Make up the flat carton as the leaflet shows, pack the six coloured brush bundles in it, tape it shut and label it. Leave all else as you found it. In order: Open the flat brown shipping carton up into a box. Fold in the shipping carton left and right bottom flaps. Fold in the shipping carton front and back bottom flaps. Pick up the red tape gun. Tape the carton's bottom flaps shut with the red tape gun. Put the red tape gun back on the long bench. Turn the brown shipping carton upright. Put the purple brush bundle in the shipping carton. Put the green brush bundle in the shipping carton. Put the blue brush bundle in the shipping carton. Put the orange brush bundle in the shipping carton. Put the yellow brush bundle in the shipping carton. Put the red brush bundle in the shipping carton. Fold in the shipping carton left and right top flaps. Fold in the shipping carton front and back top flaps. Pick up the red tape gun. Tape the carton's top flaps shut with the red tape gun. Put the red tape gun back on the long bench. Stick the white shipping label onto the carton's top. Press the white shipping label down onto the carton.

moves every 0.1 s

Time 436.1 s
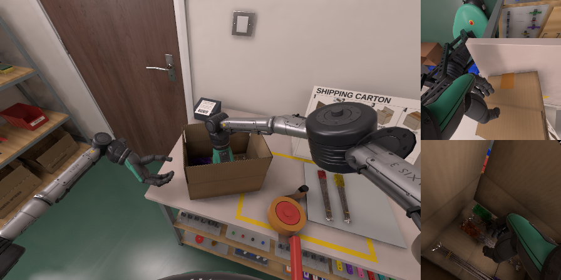C546 R519642347504596529522528406028t515525624i521570625m504567624r488568621l473570609e557551303 L466624338599503516493416554036t515479624i521428625m504428625r488427622l472426609e405585261 E500545

Rr500503501
Ri500499500m499507502
Ri500498500
Ri500497500m499507503
hold
Rr500501500
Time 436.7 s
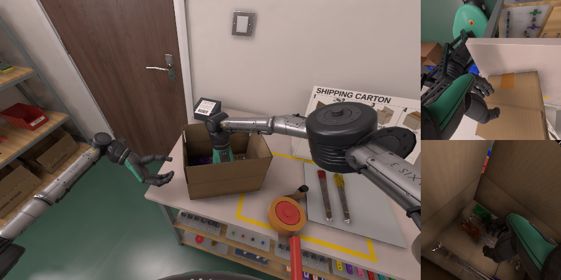C546 R519642347504596529522527406028t515525624i521568625m504569625r488570622l473570609e557551303 L466624338599503516493416554036t515479624i521428625m504428625r488427622l472426609e405585261 E500545

R500500499
R501495499m500507503
R501489499r500499500
R500483500m500502501r500498500
